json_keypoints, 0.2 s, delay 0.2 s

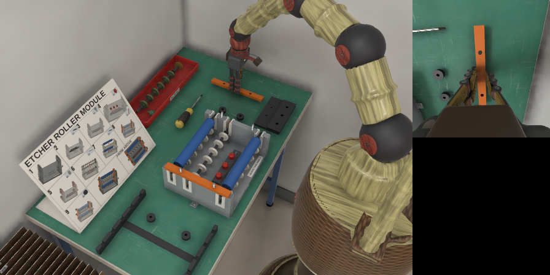R 608 -381 23, 0 0 -100, -1 -100 0, 21. Base. Camera 95 818 1232, 31 -57 -76, -88 -48 0
{"arm": {"points": [607.9, -380.9, 143.2, 608.0, -360.7, 23.2, 607.8, -401.6, 23.3]}, "base": [0.0, 0.0, 0.000]}

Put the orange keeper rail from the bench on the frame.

{"arm": {"points": [594.0, -352.5, 190.6, 593.9, -337.1, 70.6, 593.7, -368.1, 70.7]}, "base": [-0.1, 0.1, 0.000]}
